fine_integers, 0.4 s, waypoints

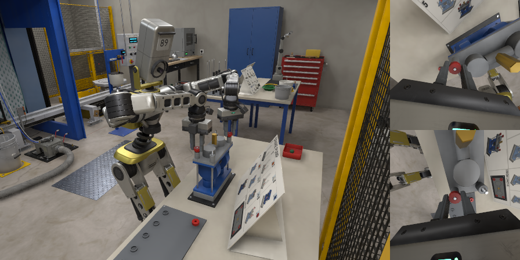R 387 -109 245, 0 0 -100, 99 14 0, 27. L 432 97 244, 0 0 -100, -59 -81 0, 28. Base. Camera 877 -859 696, -51 77 -39, 83 55 -1
38693,-10886,24491,-20654,-23666,-76,2734,43201,9687,24363,29868,-9650,-23,2759,0,0,0

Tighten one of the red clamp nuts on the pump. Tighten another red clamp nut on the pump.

38666,-10977,24432,-29255,-11480,-66,1746,43200,9745,24455,21962,-22438,-34,1910,6,4,3
